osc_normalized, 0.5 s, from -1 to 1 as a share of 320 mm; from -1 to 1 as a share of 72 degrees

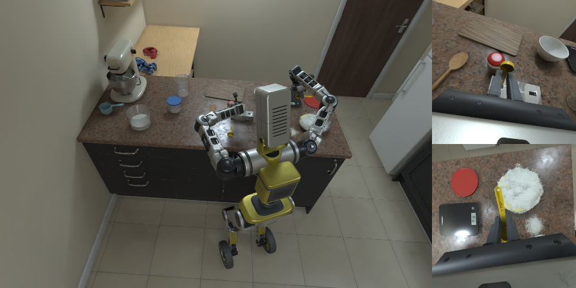R 482 -481 222, -10 -46 -88, -98 21 0, 12. L 626 -75 123, 79 -30 -53, -36 -93 0, 12. Base. Camera -587 522 1213, 62 -24 -74, -32 -95 3

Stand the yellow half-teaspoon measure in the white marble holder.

[0.000, 0.000, 0.000, 0.000, 0.000, 0.000, 1.00, -0.002, 0.000, -0.100, 0.000, 0.000, 0.000, 0.99, 0.000, 0.000, 0.000]
